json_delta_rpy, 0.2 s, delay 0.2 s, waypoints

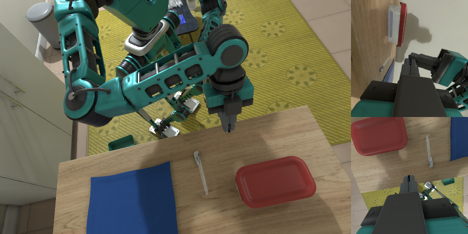R 519 -266 121, 19 -20 -96, -71 -70 0, 5. L 487 -232 108, 70 -71 0, 0 0 100, 5. Camera 597 -480 600, -37 30 -88, 82 56 -15

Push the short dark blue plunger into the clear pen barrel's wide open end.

{"right": {"rotation": {"roll": -0.3, "pitch": -0.2, "yaw": 0.0}, "grip": 0.20}, "left": {"position": {"x": 0.4, "y": -0.4, "z": -0.7}, "grip": 0.00}}
